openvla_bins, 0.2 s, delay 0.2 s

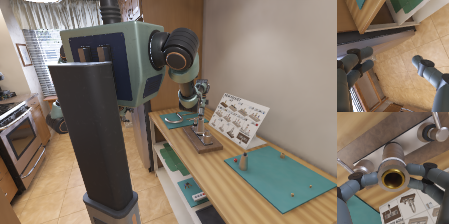R 228 41 1134, 4 93 37, 25 -36 90, 35, tips 0 -27 129, 12 25 130, -12 26 130. L -292 30 1222, 21 41 89, -19 91 -37, 60, tips 0 39 145, 12 -38 147, -12 -38 146. Base. Camera 1498, -5 -93 -37

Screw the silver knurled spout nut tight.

128 128 128 131 200 155 42 128 128 128 128 128 128 128 128 128 128 128 128 128 128 128 122 128 128 128 128 128 128 128 128 128 128 128 128
